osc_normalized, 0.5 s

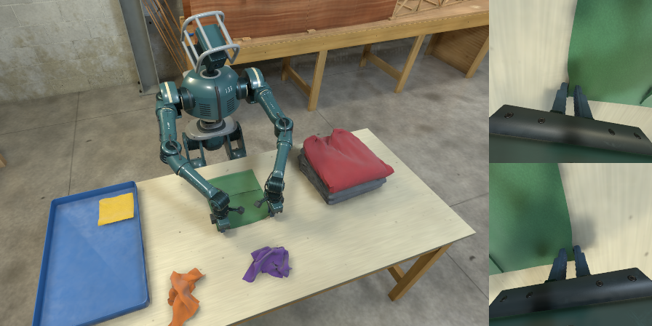R 593 -134 815, -7 1 -100, 100 -2 -7, 15. L 591 104 815, -7 0 -100, -100 2 7, 14. Base. Camera 1317 -288 1938, -67 24 -70, 34 94 0

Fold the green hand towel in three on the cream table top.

[-0.035, 0.003, 0.003, -0.006, 0.017, -0.003, 0.88, -0.036, -0.004, 0.001, -0.001, 0.015, -0.003, 0.89, 0.000, 0.000, 0.000]
